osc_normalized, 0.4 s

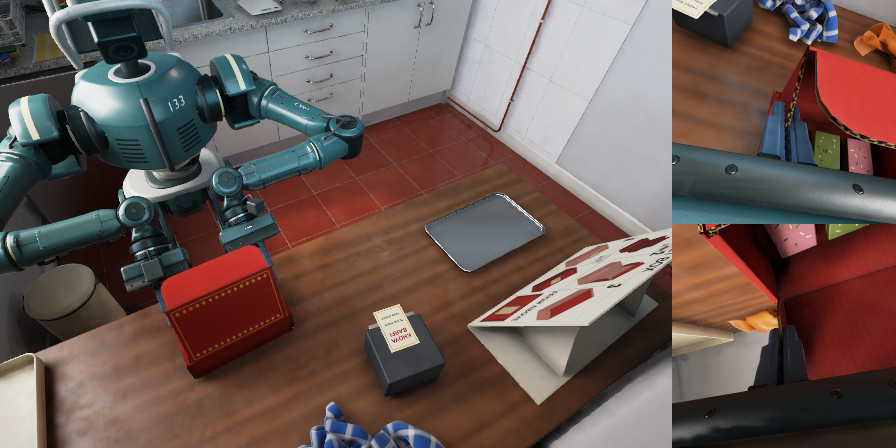R 525 -88 988, 82 -3 -58, 7 100 4, 2. L 521 101 988, 81 6 -58, 8 -100 2, 2. Base. Camera 963 12 1637, -58 32 -75, 47 88 1

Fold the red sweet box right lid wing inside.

[-0.025, -0.002, -0.032, 0.004, -0.122, 0.004, 1.00, -0.028, -0.004, -0.030, 0.004, -0.127, -0.009, 1.00, 0.000, 0.000, 0.000]
